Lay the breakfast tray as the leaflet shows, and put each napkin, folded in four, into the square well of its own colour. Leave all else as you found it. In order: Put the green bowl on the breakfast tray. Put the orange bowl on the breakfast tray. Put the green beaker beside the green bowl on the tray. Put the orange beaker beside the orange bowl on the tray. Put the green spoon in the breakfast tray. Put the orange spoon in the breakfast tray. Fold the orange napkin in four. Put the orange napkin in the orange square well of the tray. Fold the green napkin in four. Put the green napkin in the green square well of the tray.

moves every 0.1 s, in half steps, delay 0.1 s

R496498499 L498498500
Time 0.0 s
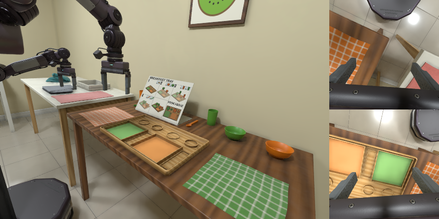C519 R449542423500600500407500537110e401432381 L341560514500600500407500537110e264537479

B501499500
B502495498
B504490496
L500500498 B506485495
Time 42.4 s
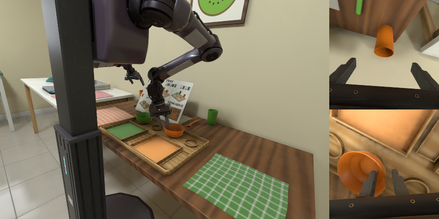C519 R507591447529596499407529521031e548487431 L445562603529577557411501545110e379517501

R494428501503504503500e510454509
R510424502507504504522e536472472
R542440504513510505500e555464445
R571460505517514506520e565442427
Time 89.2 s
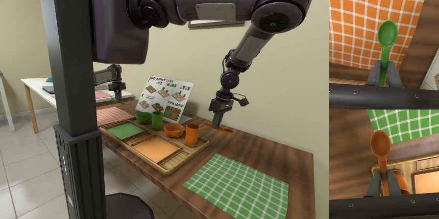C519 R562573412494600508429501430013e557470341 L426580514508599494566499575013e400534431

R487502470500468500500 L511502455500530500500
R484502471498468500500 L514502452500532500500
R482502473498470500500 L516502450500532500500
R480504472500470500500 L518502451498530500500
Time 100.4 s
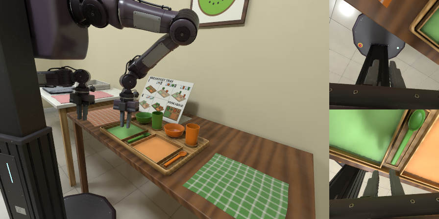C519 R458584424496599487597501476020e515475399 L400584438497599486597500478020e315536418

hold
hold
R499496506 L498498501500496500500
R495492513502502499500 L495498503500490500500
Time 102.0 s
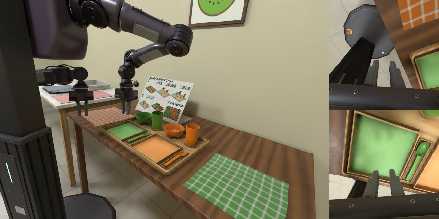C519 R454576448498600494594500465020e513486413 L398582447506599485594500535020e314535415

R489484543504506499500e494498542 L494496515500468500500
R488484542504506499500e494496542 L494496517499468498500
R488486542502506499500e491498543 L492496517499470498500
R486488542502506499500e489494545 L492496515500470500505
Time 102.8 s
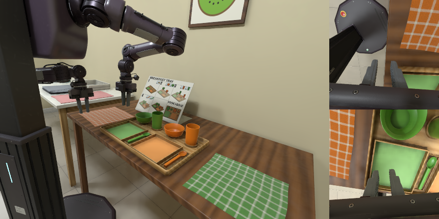C519 R449570469499600498590500456020e509484434 L396581456514598489564499576025e313534412

R481490543502508500500e484484548 L493496519500470500500e501506506
R479492542502506500500e482484547 L493496519500470498500e501504502
R479492544502506499500e478482548 L493496519500470498504
R479494544500506498500e476480548 L491496518500470498506
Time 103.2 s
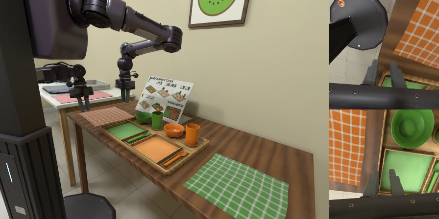C519 R445568479499600500587500451020e505480445 L395580460517598493544499590023e313534413

R479494544500506500500e477480544 L491496520500470498500
R479496542502506500500e475480541 L491496520500468498508
R478498540502506500500e473478541 L492496523500468498500
R476498539500506500500e469476542 L493496521500470498503
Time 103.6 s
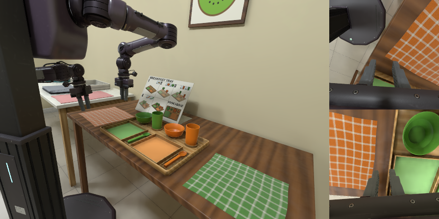C519 R442568488500600500585500447020e501477452 L393579465519598496524499597032e313534413

R475498541500506500500e467478541 L493498521500470498500e505502505
R477500542500506500500e466480539 L492498523500470498503e504506509
R479500542500506500500e467488533 L490496522500470498500e504506509
R480496540502506500500 L490494522500470498504e502502507
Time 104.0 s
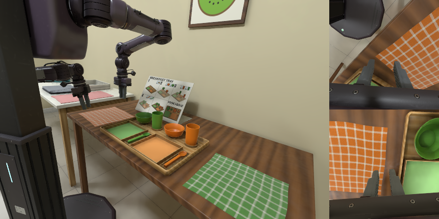C519 R437568499500600500582500443020e493471463 L392579471521598502498499600038e313534414

R478496538502506500500 L493496521500468498500
R478496540500506498500 L492496523500468498503
R478498540500506500500 L492496525500470498500
R475498541500506500500 L490496524500470498504
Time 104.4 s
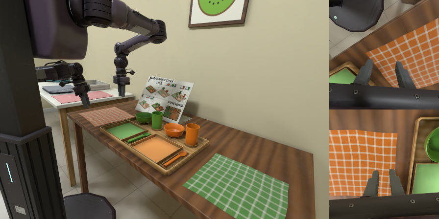C519 R432567508500600500579500439020e486472468 L390578476521597507474499597045e314535416

R477498542500506500500 L490496522500470498500
R478498540502506500505 L492496523500470498504
R480502538502506500500 L492496523500470498500
R480508538500506500520 L493496521500470498503
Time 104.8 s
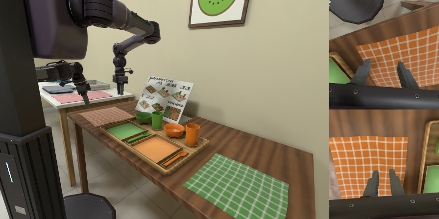C519 R427568518500600500577500436020e478473473 L389577482521597512452499588053e314536419

R481514536 L493496521500468498500
R483520535502502499533 L490496522500470498503
R487522530 L491494520500474498500
R488522522500500500513 L494494515500478498500
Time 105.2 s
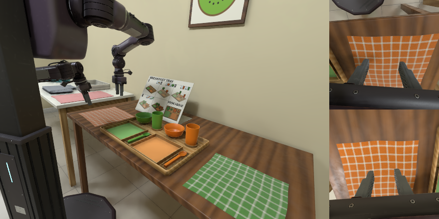C519 R424571527500600500575500434053e470475477 L387577487519597517433500574059e313536423

R492516515 L496496509502482500500
R494510509 L496498507502488500500
R497504503 L497500503500494500500
L500498498500498500504
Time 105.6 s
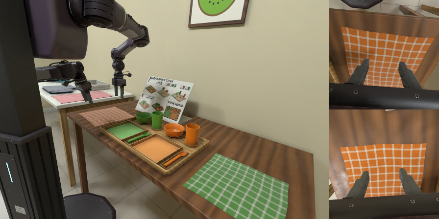C519 R422575530500600500575500434060e466477478 L386576490517597520425500566059e312536426

R500498498
hold
hold
L500500498500500500503
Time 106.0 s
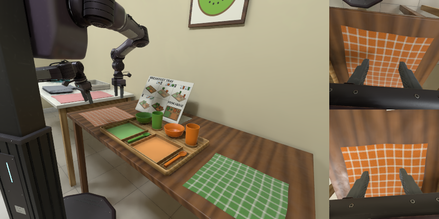C519 R422575530500600500575500434060e466477478 L386576490517597520424500565063e311536427

L500500498500500500497
hold
hold
hold
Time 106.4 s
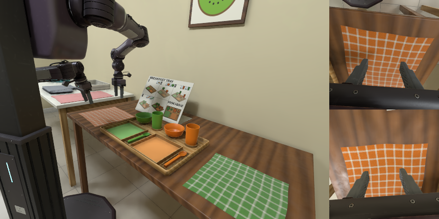C519 R422575530500600500575500434060e465477478 L386576490517597520424500565060e312536427

hold
R503498497 L503498497
hold
L500498498
hold
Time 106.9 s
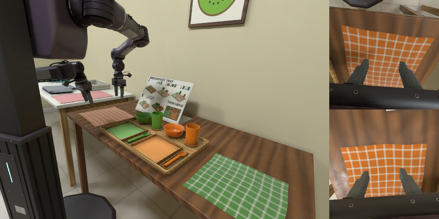C519 R422575530500600500575500434060e466477478 L386576490517597520424500565060e312536427

hold
R499506498 L500504500498502500500
R499514498 L501514502
R501524496502502500500 L505522503498502501500
R503530497502504500500 L506528508497504503500
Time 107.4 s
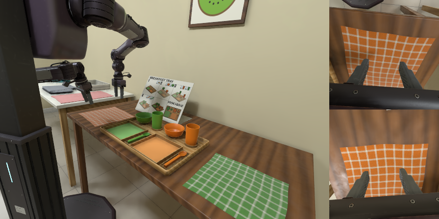C519 R422577530500600500575500434060e465478478 L386578490517597518425501566060e314537425

R503538497500504500500 L505534512497504503500
R500544498500504500500 L503540513497504505500
R501546496500504500500 L503544513497504505500
R499548496500504500500 L505544514497504503500
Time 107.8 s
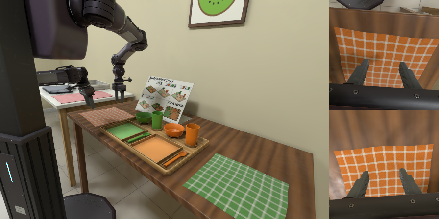C519 R423587530500600500572500431060e462484478 L388587493514598515427500569060e324538421

R501548496502504500500 L504544509497504503500
R499546496 L502544507498504501500
R499540496500502500500 L501540502
R499534496 L500534498
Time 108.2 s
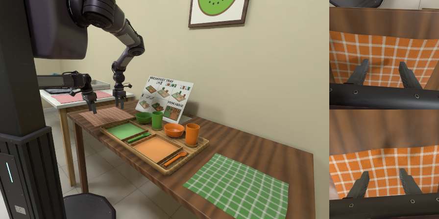C519 R423597529500600501571501430060e458490477 L389597496513598512429501571060e333537417

R499524498 L500524498
R499518498 L500518498
R500512498 L500512498
R500508498 L498508500
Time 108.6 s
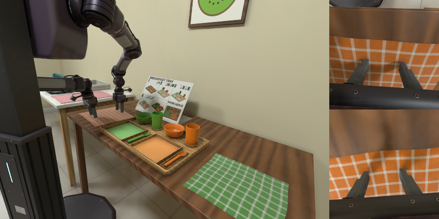C519 R422603529500600500571500429060e455493476 L389603496513598512429501571060e336537415

R499504498 L499504498
R499504498 L500504498
R500504498
R499502498 L498502500
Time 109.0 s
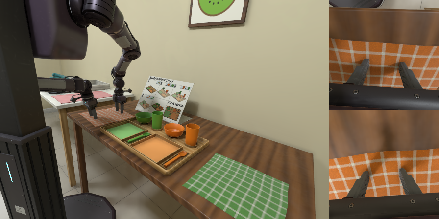C519 R422605529500600500571500429060e454494476 L389604496513598512429501571060e337537414

hold
hold
hold
R499502498 L500502498
hold
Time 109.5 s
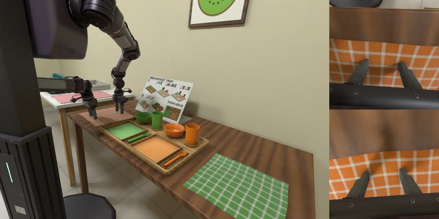C519 R422605529500600500570500429060e454494476 L389604496513598512429500571060e337537414

R499504496 L502504500
hold
R499504498500500500490 L500504498500500500490
R499504498500500500490 L500504498500500500490
